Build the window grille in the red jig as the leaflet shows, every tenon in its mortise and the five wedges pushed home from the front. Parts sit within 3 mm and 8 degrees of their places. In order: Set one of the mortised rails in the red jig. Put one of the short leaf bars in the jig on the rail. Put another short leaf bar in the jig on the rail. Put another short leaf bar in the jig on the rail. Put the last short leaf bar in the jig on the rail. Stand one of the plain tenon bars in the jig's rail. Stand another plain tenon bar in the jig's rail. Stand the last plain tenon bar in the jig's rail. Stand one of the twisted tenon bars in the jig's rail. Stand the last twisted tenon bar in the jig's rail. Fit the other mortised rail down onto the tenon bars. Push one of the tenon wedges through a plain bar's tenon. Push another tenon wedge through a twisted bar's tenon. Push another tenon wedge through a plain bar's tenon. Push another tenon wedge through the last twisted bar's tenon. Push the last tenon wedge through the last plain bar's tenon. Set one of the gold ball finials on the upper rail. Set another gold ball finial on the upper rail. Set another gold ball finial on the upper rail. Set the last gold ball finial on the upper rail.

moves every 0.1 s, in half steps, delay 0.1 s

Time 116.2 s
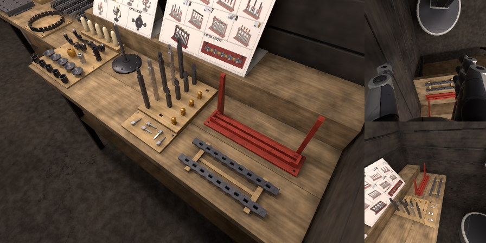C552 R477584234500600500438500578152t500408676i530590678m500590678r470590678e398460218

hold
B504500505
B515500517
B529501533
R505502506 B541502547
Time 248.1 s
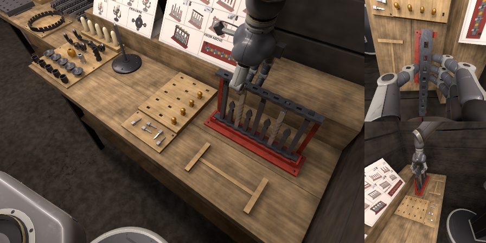C552 R538608367502599511560490579024t500475676i530524678m500522678r470522678e462495312

R500500500i500496501m500500499r500500499
Ri500496500m500500499r500501499
Rt500500499i500495500
Rt500503499i500499500m500499500r500499500
Rt500512496i500495498m500494499r500494499
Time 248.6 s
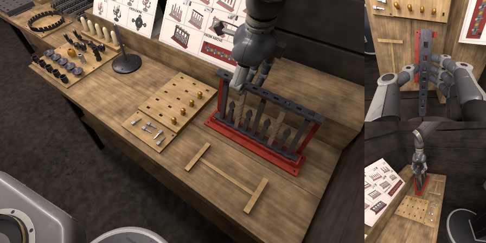C552 R538608367502599511560490579025t500474676i530520678m500521678r470522678e462495312

Rt500520492i500491496m500490497r500490497
Rt500524490i500488495m500488496r500488496
R499500498
R500498500t500522491
R502494503498500501500
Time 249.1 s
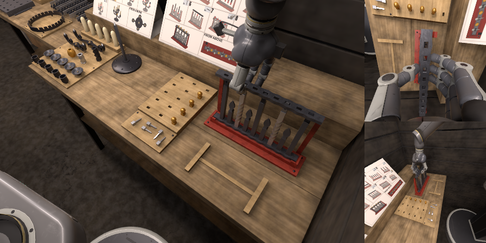C552 R538608366502599511560490579020t500476675i530520678m500520678r470520678e462495312

R505494504496502505500
R507496502495504506500
R506498501495504504500
hold
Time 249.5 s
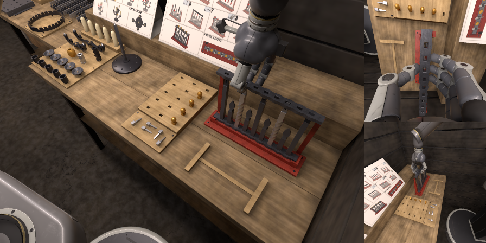C552 R539607367499600509562493578020t500476675i530520678m500520678r470520678e463497314

hold
hold
R498500501499500498500
R498504501496500495500
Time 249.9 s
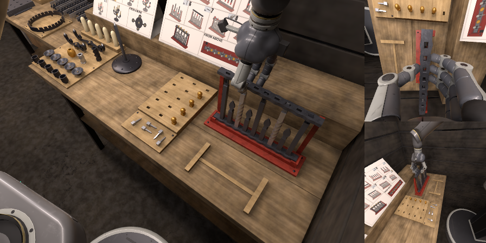C552 R539607367499600508563494578020t500476675i530520678m500520678r470520678e464498314

R497506502494500495500
R497506502495500496500
R500506500496498495500
R500506500495498494500
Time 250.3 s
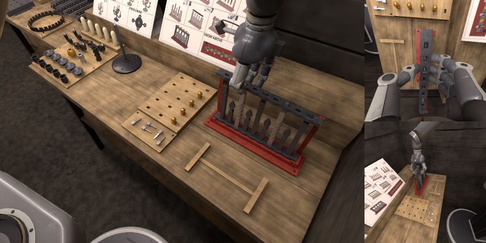C552 R539609368501600505563495578020t500476675i530520678m500520678r470520678e462499316

R498506501496500495500
R500508503496500495500
R503510500
R500508500
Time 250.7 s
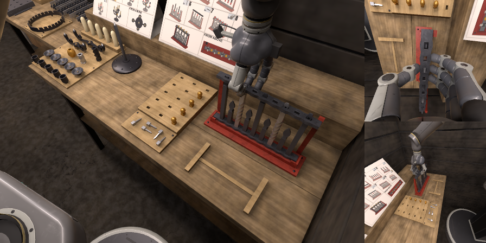C552 R539611368504600503563495578020t500476675i530520677m500520678r470520678e461499318

R497508500
R498508501
R500510500
R500510500
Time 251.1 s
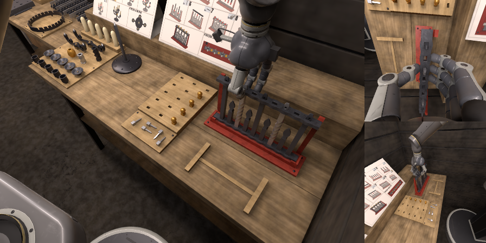C552 R539614368505600502562495578020t500476675i530520677m500520678r470520678e462500319

R500506500
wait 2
Rt500520493i500490497r500491497
Rt500507501i500508504m500501502r500505502
Rt500479508i500542507m500523505r500539508
Rt500449506i500578497m500555504r500587493
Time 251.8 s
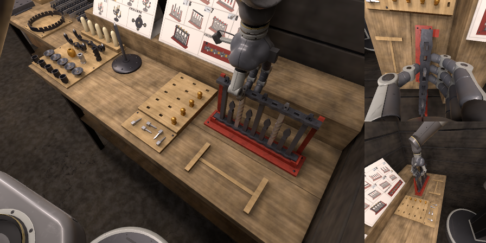C552 R539615368505600502562495578021t500476676i530521678m500520678r470520678e462500319

R501506502t500443502i500583484m500563499r500595478
Rt500451496i500569472m500547496
Rt500470493m500526494r500531480
Rt500483495i500516489r500512490
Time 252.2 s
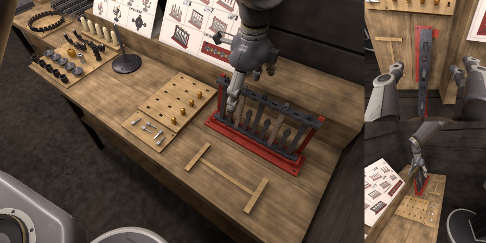C552 R539615368505600502562495578131t500426682i530606670m500580681r470613666e462501319

Rt500490496i500505495
R499496498t500499497m500496499
R499484498t500509498m500489500
R499468498m500489500
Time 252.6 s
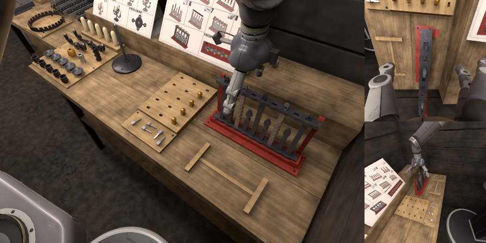C552 R539615368505600502562495578152t500410677i530623658m500589678r470624657e462500319

R496448498500502500500t500510499m500489500
R489438496500506500500t500508500m500489500
R467452487500516500500t500507500m500489500
R447472480498526501500t500506500m500489500
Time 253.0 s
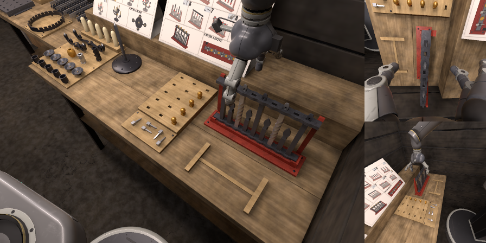C552 R538605367505600502564495577128t500422676i530624657m500574679r470625657e459496316

R433488476498532501500t500506500m500489500
R430500471498536501500t500507500m500489500
R429510474498538501500t500508500m500489500
R433518478498536504500t500508500m500489500
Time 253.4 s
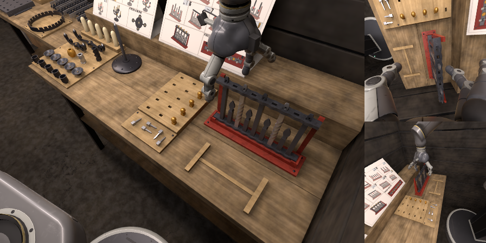C552 R524602362505600501580495560108t500429676i530625657m500561678r470625656e448488311

R436526486498536504500t500509500m500489500
R437534490500536503500t500509500m500489500
R438544492498536501500t500509500m500488500
R440552494498536501500t500509500m500488500e470504520
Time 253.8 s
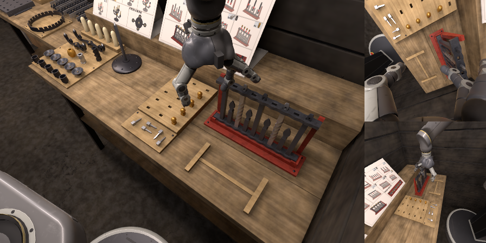C552 R510607358504600500594497535087t500438676i530625657m500548678r470625656e440485309

R441552495498536501500t500509500m500488500e470506520
R439550496501536502500t500509499m500487499e472506516
R440548494501536502500t500511499m500487499
R440548494501536502500t500511500m500487500
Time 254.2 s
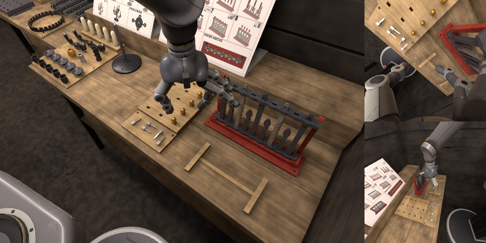C552 R497618357502600498600498507063t500448676i530625657m500534678r470625656e434486313

R440550498501538502500t500512500m500490500
R440550498500536500500t500512500m500495500
R439552499500536500500t500512500m500497500
R442558500501534502500t500512500
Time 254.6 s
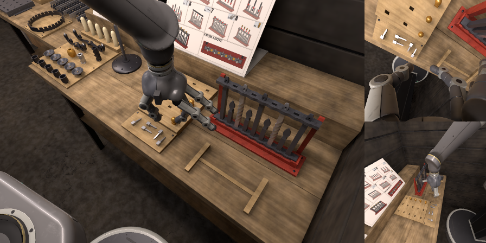C552 R484630356501600498598498478038t500460676i530625657m500521678r470625656e428488318

R452570499501528502500t500512500
R463576498501522502500t500502500m500498500
R480564497501512502500t500505498i500497503m500489496r500497503
R493546498t500504500i500501500m500500499r500500501
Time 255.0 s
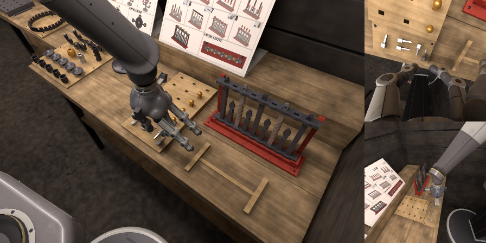C552 R473645355500600498590499457025t500472676i530625657m500520678r470625656e425495326

R499528498502500499500m500502500
R500514500i500501499m500506502
Rt500502499i500499501m500497499
Rt500509497i500495505m500486495r500498502
